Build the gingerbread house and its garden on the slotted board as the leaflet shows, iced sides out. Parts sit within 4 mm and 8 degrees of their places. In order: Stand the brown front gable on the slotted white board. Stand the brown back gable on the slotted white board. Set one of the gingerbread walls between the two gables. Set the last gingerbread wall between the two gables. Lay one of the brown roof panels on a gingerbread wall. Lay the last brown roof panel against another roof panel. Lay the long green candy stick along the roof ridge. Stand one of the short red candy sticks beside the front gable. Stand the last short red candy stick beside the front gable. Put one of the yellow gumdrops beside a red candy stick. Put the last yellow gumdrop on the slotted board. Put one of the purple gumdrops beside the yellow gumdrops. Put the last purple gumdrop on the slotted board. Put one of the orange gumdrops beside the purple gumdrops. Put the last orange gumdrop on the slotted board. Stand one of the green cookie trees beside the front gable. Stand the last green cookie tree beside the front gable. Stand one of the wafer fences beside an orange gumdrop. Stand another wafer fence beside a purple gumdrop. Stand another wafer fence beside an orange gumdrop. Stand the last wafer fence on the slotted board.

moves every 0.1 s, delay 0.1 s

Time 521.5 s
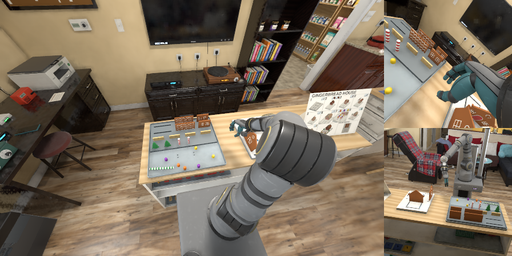C550 R558637359484599501472495596029t513519604i520560605m505560605e543549278

hold
hold
B500494500
B500484500
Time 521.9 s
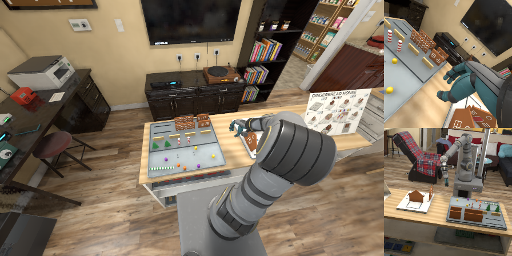C550 R557637358484599500471495596029t513519604i520560605m505560605e543549278

B500471500
B500460499
B500450499
B499443499
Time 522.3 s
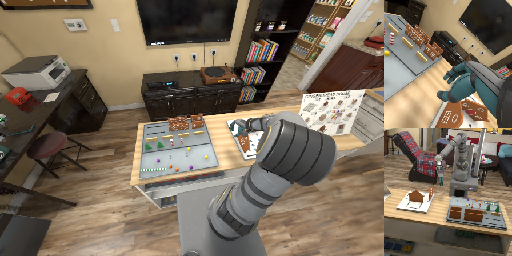C549 R555637356484599500472495596029t513519604i520560605m505560605e537549276

B499438499
B500436499
B500436499
B500439499
